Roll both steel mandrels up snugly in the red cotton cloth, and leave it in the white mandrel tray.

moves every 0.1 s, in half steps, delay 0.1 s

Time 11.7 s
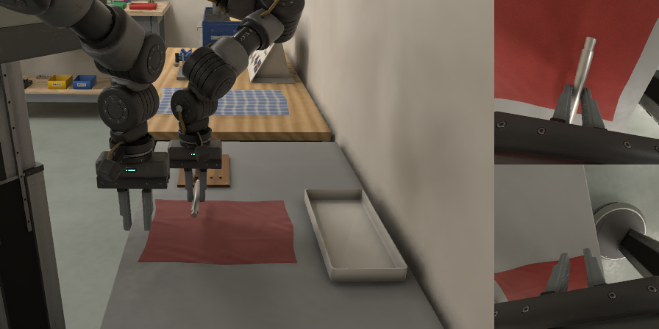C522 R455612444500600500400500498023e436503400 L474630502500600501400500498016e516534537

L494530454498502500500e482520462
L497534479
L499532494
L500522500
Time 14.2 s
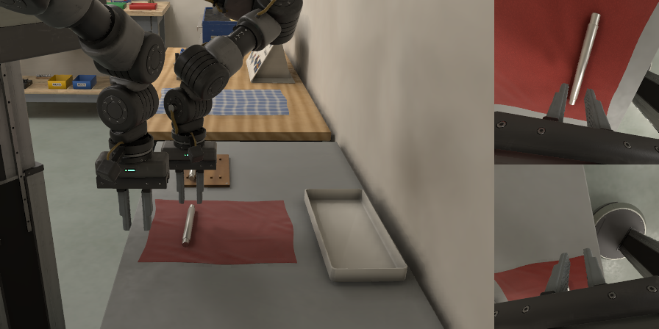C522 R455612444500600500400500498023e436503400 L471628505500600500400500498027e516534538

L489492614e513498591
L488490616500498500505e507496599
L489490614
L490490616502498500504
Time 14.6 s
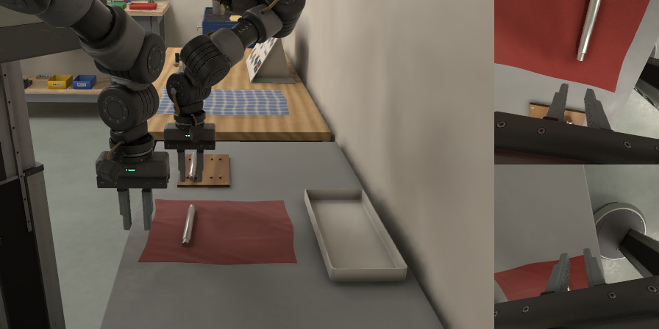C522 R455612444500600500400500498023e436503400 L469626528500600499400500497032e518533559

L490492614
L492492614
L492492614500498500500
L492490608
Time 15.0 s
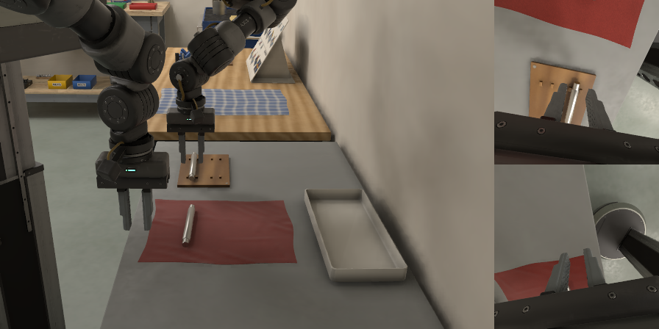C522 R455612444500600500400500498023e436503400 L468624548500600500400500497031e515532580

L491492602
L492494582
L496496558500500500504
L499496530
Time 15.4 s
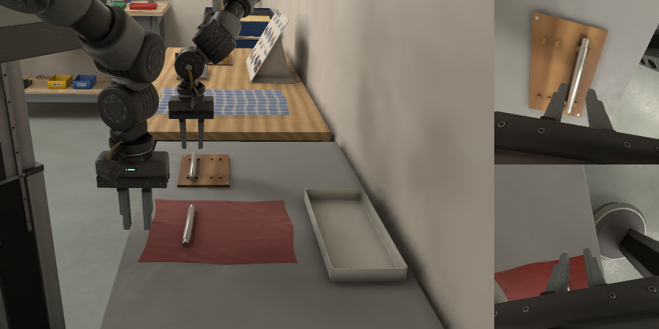C522 R455612444500600500400500498023e436503400 L466623568500600500400500496035e499524615

L500498512500500500497
hold
hold
hold
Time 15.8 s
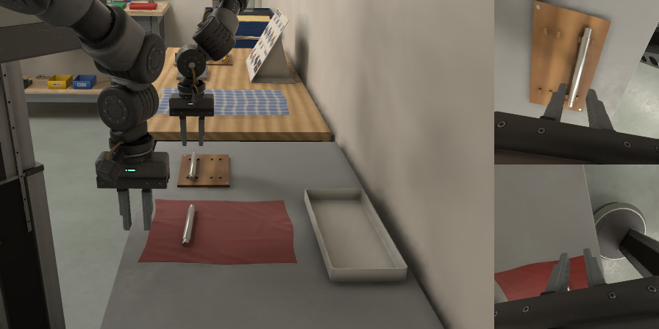C522 R455612444500600500400500498023e436503400 L467623569500600500400500496032e497523618

hold
hold
hold
L499512494
L500528488
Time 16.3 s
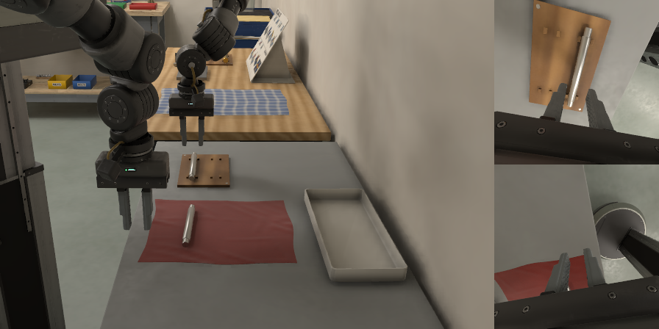C522 R455612444500600500400500498023e436503400 L466623569500600500400500496032e497523618

L501546484
L503554484
L502552488e510530477
L501542494
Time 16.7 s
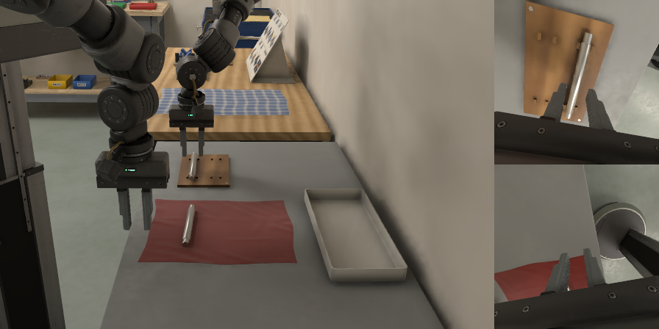C522 R455612444500600500400500498023e436503400 L467632566500600500400500496032e500530612

L498526498
L498514500
hold
hold
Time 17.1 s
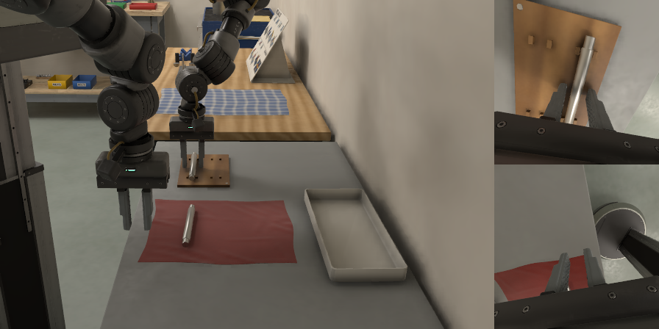C522 R455612444500600500400500498023e436503400 L467637566500600500400500496032e500532611

hold
L500500500500500500478
hold
hold
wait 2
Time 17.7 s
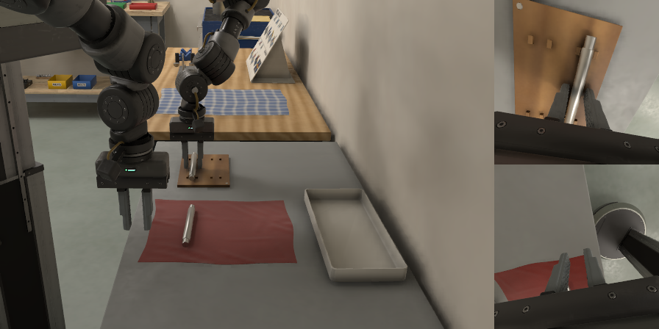C522 R455612444500600500400500498023e436503400 L467637566500600500400500496016e500532611

hold
L498498500
L500490500
L500478500500500500504
L499462496
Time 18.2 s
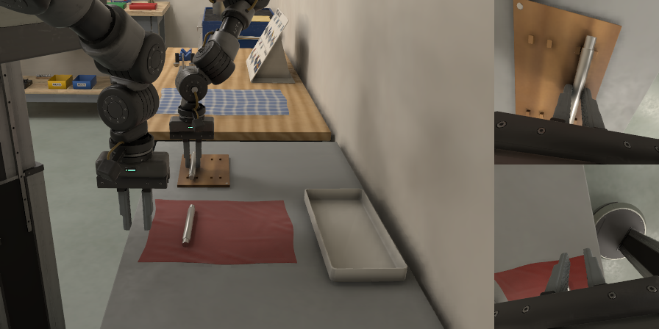C522 R455612444500600500400500498023e436503400 L467635566500600500400500496016e500531611

L497450483
L497456461
L499470437
L499488413e569532358
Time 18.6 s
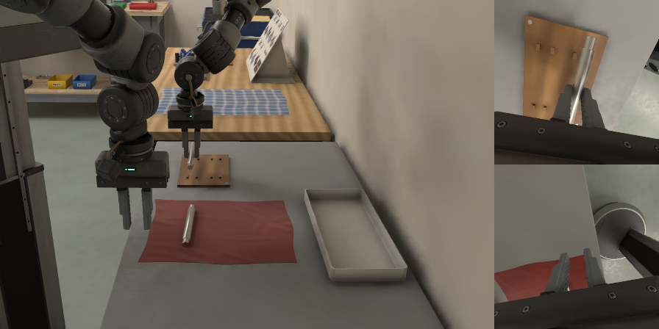C522 R455612444500600500400500498023e436503400 L466627559500600500400500496016e505531603

L498500396e568534327
L497506386500502500500e555526313
L496506384e535518319
L495504386500502500500
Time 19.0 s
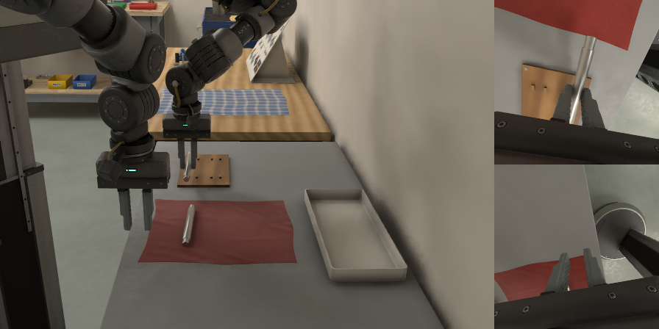C522 R455612444500600500400500498023e436503400 L466628541500600500400500496016e514536578

L493502389
L495502389500502500500
L497504388
L497504386
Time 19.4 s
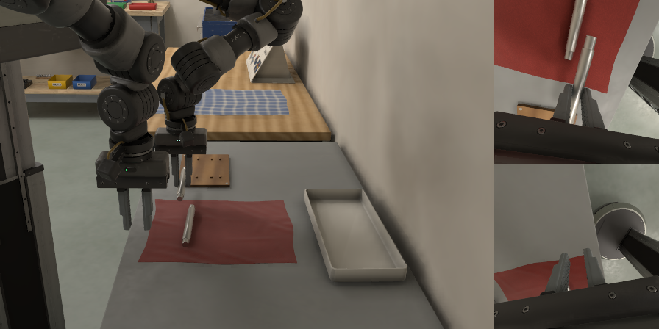C522 R455612444500600500400500498023e436503401 L465629516500600500400500497016e516537542

L497504390
L497508400e479498419
L496516416498502500500e479502435
L498526443
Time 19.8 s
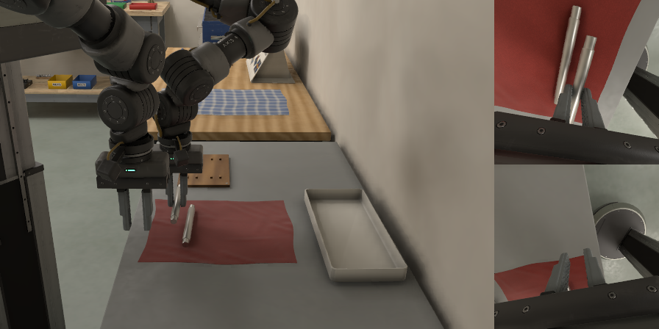C522 R455612444500600500400500498023e436503400 L464631497500600500400500497016e512537529

L499534469
L500534490
L500528498
L500516500
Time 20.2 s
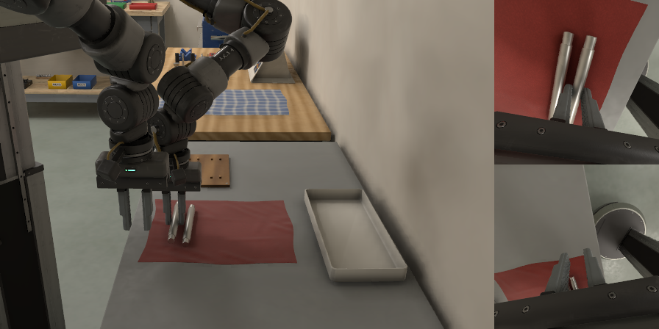C522 R455612444500600500400500498023e436503400 L464638491500600499400500498016e509542524

L500508502
hold
hold
L500500500500500500500
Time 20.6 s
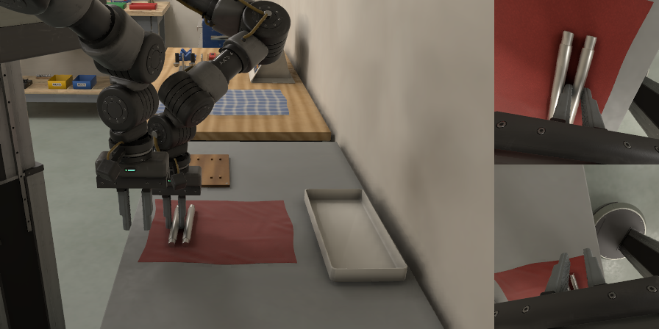C522 R455612444500600500400500498023e436503400 L464639491500600500400500498016e508543524

hold
hold
L500502500500500500515
L500502500500500500507
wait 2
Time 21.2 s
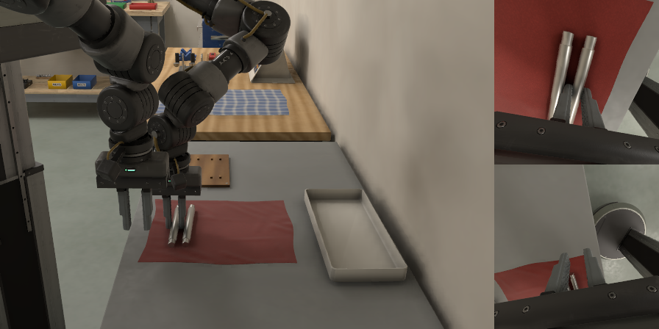C522 R455612444500600500400500498023e436503400 L464639491500600500400500498027e508543524

R499504504 L500496500
R498508510 L498486500
R496520522 L497474506
R496532536 L494464513
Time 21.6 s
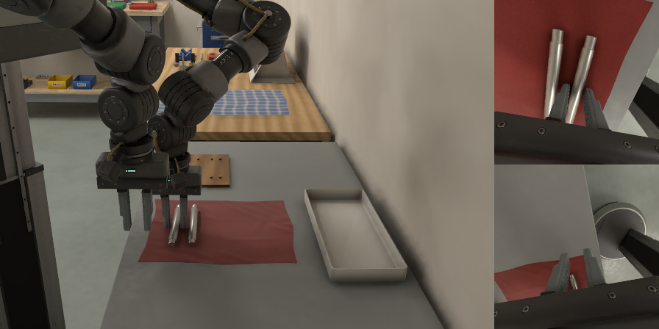C522 R455613445500600500400500498023e436504401 L464638491500600500400500498023e509542524

R496542546 L487466530
R495546552e514560537 L475476552
R495546552e509566532 L463490573
R495546554e509564540 L457500586
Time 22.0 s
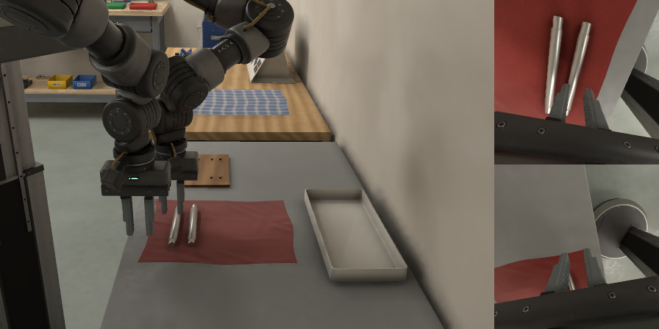C522 R454621453500600500400500498023e439512407 L461632497500600500400500498023e510539525

R495546550500500500500e507558540 L457506582
R494546546e500562533 L463514573
R496544534e496560526 L473520552
R497544520e491554517 L485526530
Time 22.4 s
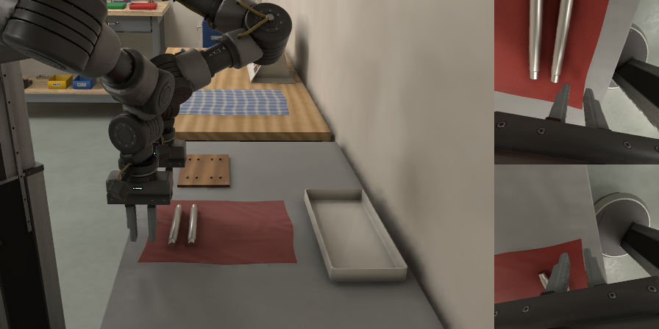C522 R453631464500600500400500498023e440528416 L453633514500600500400500498023e509547531

R501536508e489546506 L494526511
R500524500e488536498 L500520502
R500514498e490522496 L500512500
Re494510497
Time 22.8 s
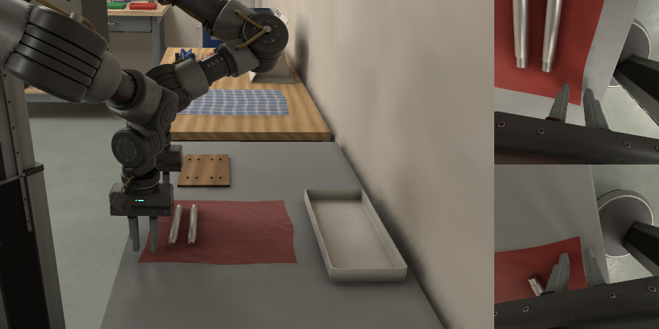C522 R453637465500600500400500498023e439534416 L452638517500600500400500498023e508550534

hold
hold
hold
hold
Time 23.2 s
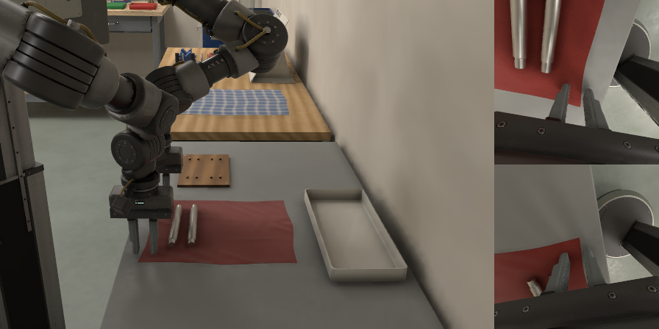C522 R453638465500600500400500498023e438536416 L452638517500600500400500498023e508550535

hold
R502502500 L502502498
R508504499 L504504499
R508508499 L506506501
R506508499 L504508501
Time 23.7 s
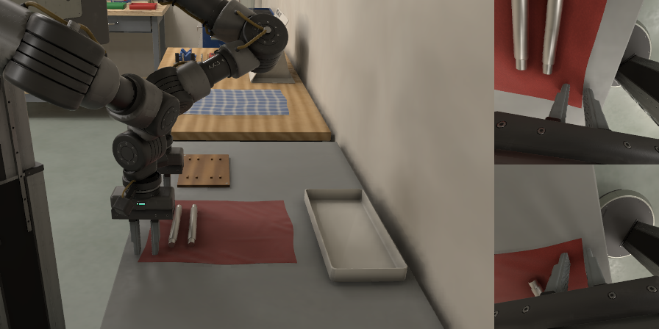C522 R454639465500600500400500498023e438536417 L452639517500600500400500498023e508550536

R500508500 L500508500
R500506500 L498506500
R500506500500500500494 L500506500500500500495
hold
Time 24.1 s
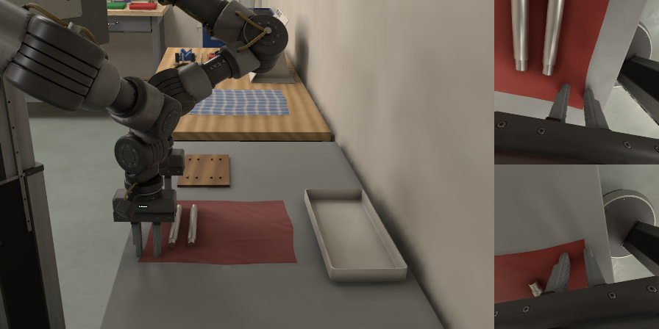C522 R454640465500600500400500499023e438537417 L452640517500600500400500498023e508551536

R502506500500500500490 L504504499500500500490
R504506501
R504504501500500500495 L506504499500500500495
R506504499 L506504501
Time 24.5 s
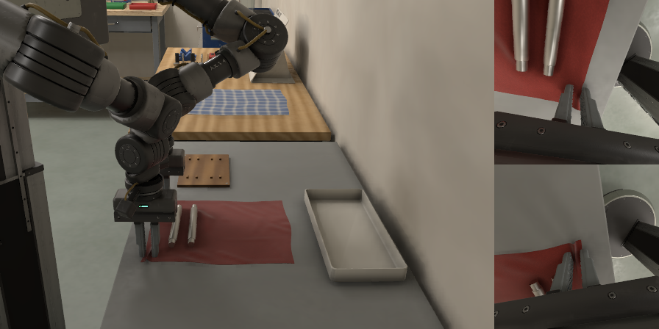C522 R455640465500600500400500499007e438537417 L453640517500600500400500498008e508550537

R504504499500500500495 L508504501500500500495
R504504499
L506504501
R502506500
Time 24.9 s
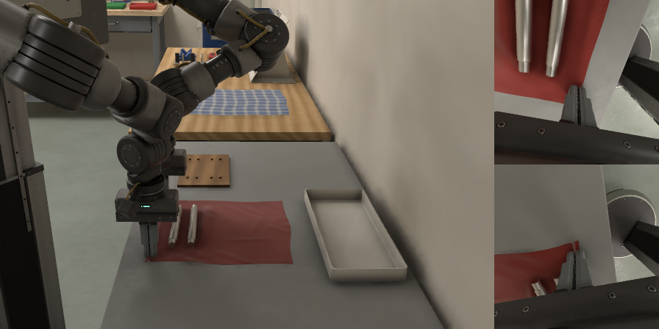C522 R455640465500600500400500498002e438537417 L453640516500600500400500498001e509550538

hold
R502504498
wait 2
R502498498 L504500503
R506490499 L506494501
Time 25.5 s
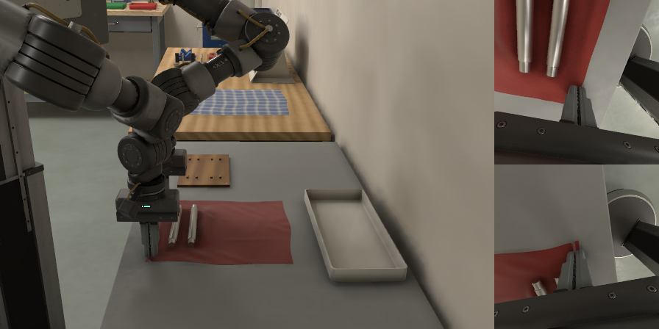C522 R456640465500600500400500498002e438537417 L454640517500600500400500498001e509550538

R514476500 L510482502
R522466500 L516470503
R533462500 L524466502
R542466501 L532466501
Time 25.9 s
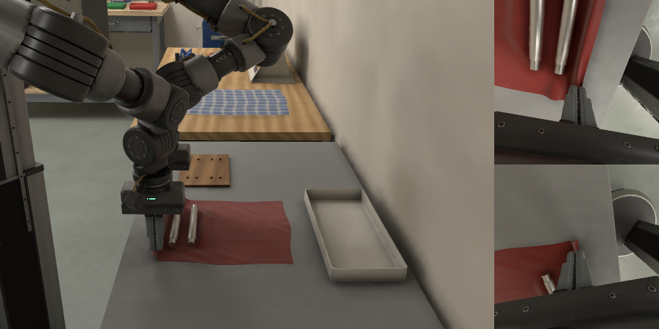C522 R460634465500600500400500498002e440532418 L457635517500600500400500498001e512545539

R557476502 L542472501
R564490503 L553480501
R566506503 L560492502
R559518502e504522537 L560504504
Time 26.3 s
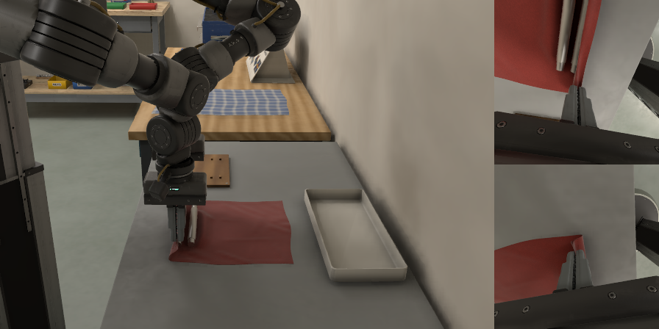C522 R472631466499600500400499498002e442530424 L467631517500600500400500498001e516538547

R542528501e499532532 L554516503
R526532500 L544524502
R515528496 L531528499
R509518497 L520528499
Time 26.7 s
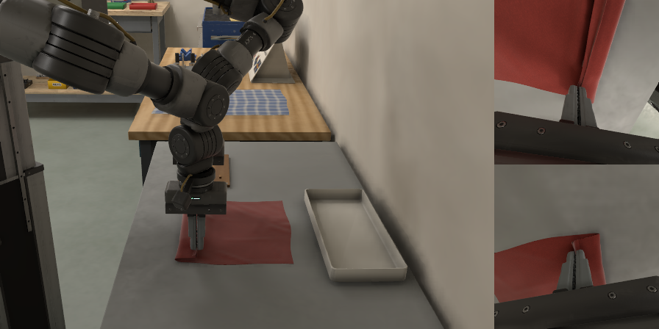C522 R478636466499600500400499498002e442534428 L476634517500600500400500498001e517537554

R502508498e497514504 L510522500
R500504500500500500521 L506516501500500498522
R498502498
hold
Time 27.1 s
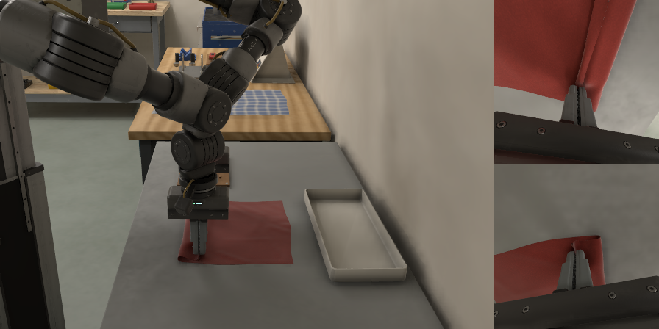C522 R479638466500600500400500498002e442537430 L478638517500600500400500498005e516539556

hold
hold
hold
R500498500 L500498500
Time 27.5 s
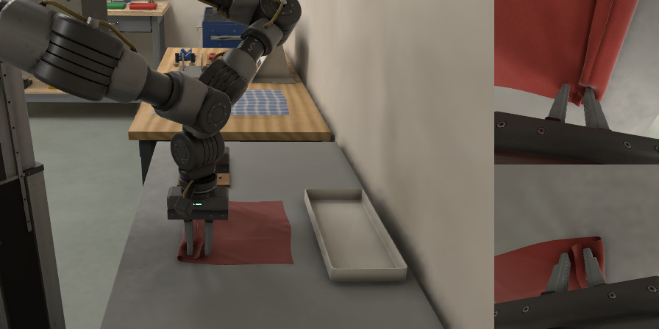C522 R479638466500600500400500498023e441537430 L478638517501600500400501498023e516539556

R502490500 L502488498
R502478498500500500518 L502476498500500500495
R501460496 L502462490e511470486
R498448487500500500540 L495456481500500500488e511466469
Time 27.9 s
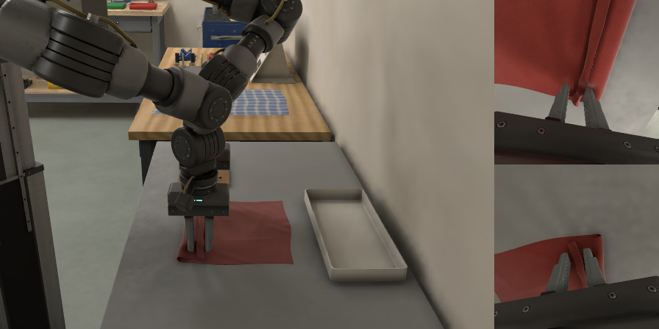C522 R479635466500600500400500499028e442536429 L478635517501600500400501498023e516538556

R487440469500500500534 L483466455
R475442447500500500540 L471482430502500500496
R464446427500500500534 L465496411
R456450415500500500532 L465502407
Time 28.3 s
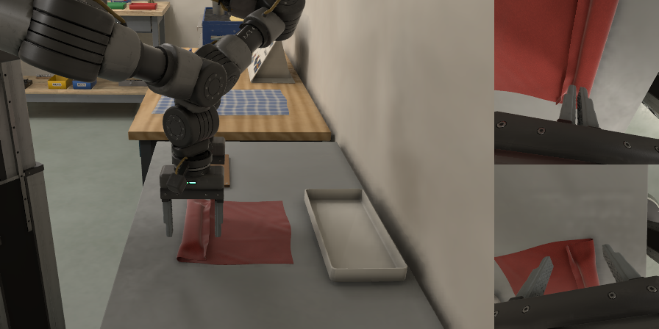C522 R476624459500600500400500498086e441528419 L475629507500600500400500498005e517534545

R452454415 L467510419
R455456421 L474514437
R466466439500500502500 L484518465
R478478462e480478462 L494514485
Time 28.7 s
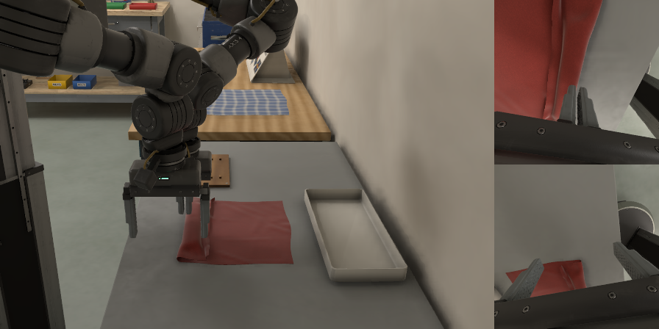C522 R466614441501600500400501498110e433520397 L468632492500600501400500498005e511538526

R489490482e493486485 L500510498
Re499492496
hold
hold
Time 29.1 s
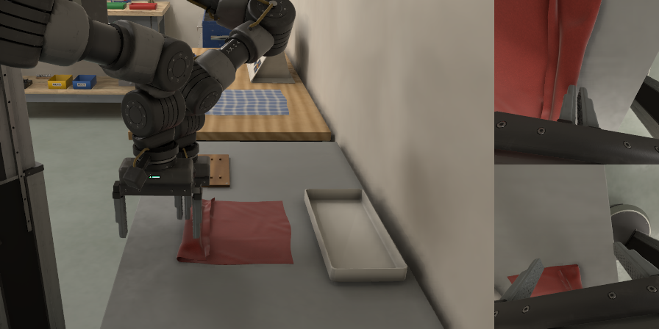C522 R465613439500600500400500498110e432518395 L469633491500600501400500498005e511539526

hold
L500502500
L502506500
L504510501
L502512500
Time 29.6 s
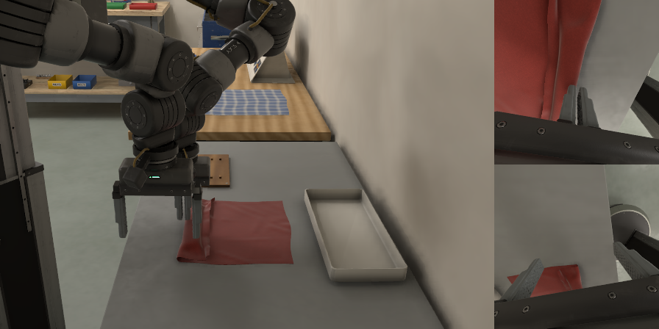C522 R465613439500600500400500498110e432518395 L469634491500600501400500498005e511539527

L502512500e500502500
L504510501
L512506500
L520506501
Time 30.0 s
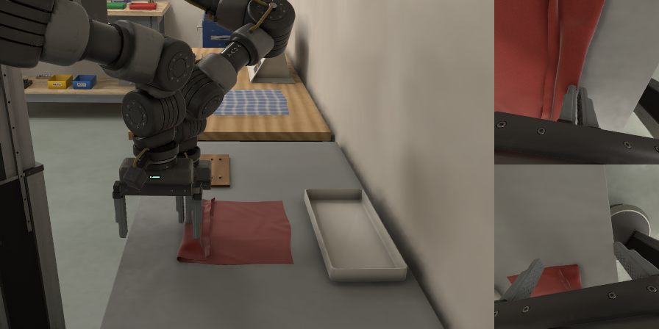C522 R465613439500600500400500498110e432518395 L469636491501600500400501498005e511539527

L536506502
L550504503
L559504502
L559504502
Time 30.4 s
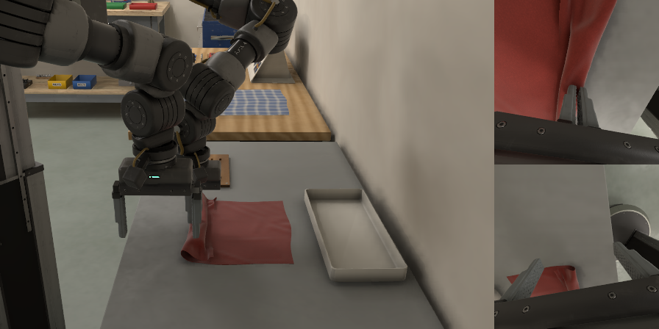C522 R465613439500600500400500498110e432518395 L476636491501600500400501498005e513538530

L548506502
L536504502
L520494501
L502484500
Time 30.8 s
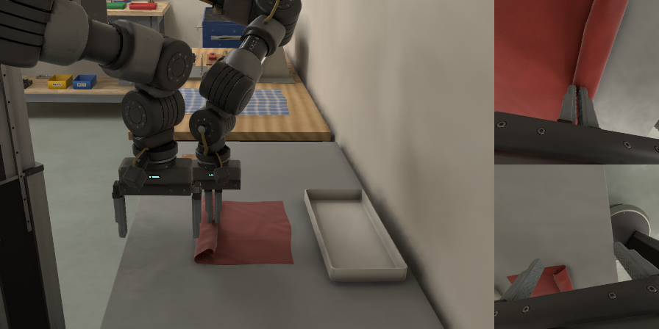C522 R465613439500600500400500498110e432518395 L485635492500600500400500498005e515535535

L468486499
L441496498e491508472
L449508499e490514476
L478512500e494510489
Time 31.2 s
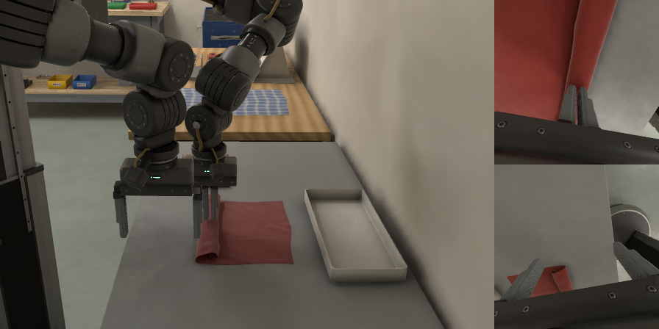C522 R465613439500600500400500498110e432518395 L480634492500600500400500498005e514535533

L498514500
L506512499
L512506500
L522504502
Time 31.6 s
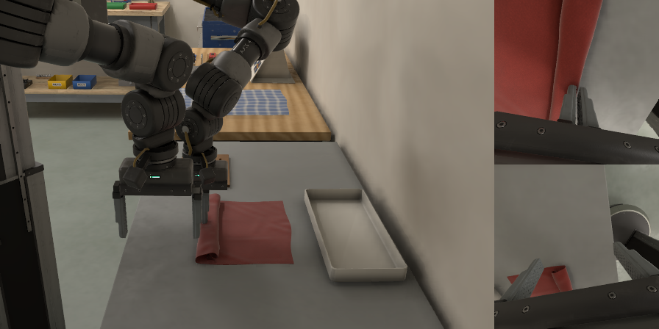C522 R465613439500600500400500498110e432518395 L478636491500600500400500498005e513537531

L538506503
L550506503
L559506502
L559508500
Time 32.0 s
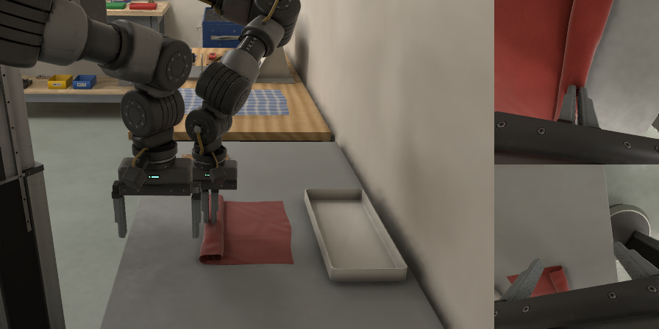C522 R465613439500600500400500498110e432518395 L485635492500600500400500498005e515535535

L551508501
L535504500
L518494501
L504484501
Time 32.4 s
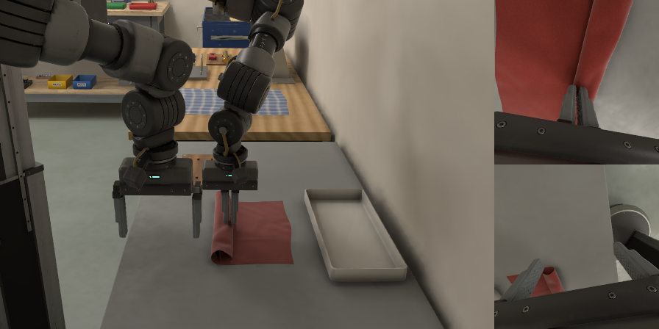C522 R465613439500600500400500498110e432518395 L494635492500600501400500498005e516533538

L472486499498500500500e501490492
L443494500e495502481
L447506501e491516482
L476512498
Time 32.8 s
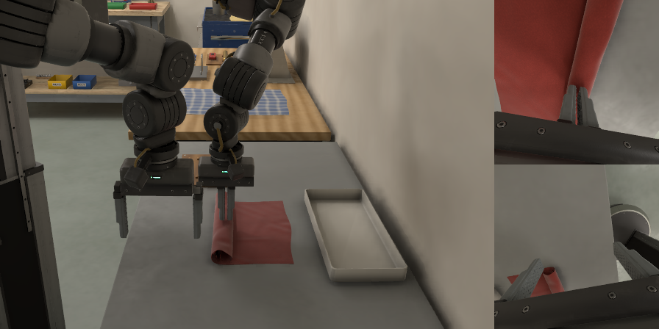C522 R465613439500600500400500498110e432518395 L487634492500600500400500498005e516533535

L498514498
L506510499
L514506502
L522506502
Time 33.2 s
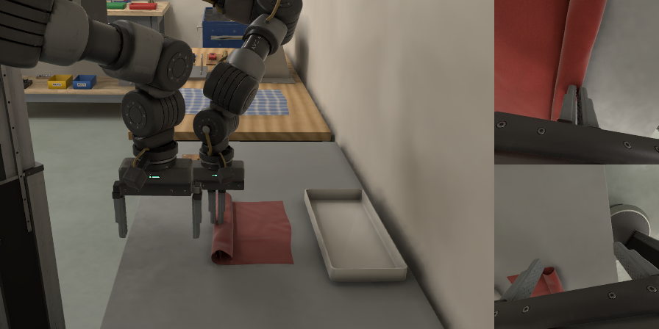C522 R465613439500600500400500498110e432518395 L486635491500600500400500498005e515535535

L538506503
L550506505
L558506504
L558506504
